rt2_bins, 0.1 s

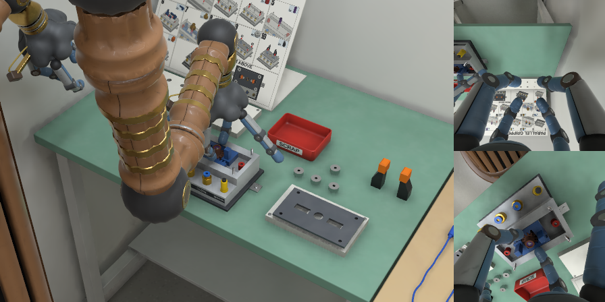R 523 8 77, -1 0 -100, 95 32 -1, 39, tips 0 -30 179, 146 0 158, 0 29 179, -147 0 157. L 380 304 221, 46 6 -88, -72 61 -33, 50, tips 0 35 179, 35 0 179, 0 -35 179, -34 0 179. Base. Camera -348 -800 1102, 56 50 -66, 67 -74 0

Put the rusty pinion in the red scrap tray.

0 128 128 128 128 128 128 203 128 128 128 128 128 128 128 128 128 128 128 128 128 128 128 128 128 128 191 128 128 128 128 128 128 128 128 128 128 128 128 128 128 128
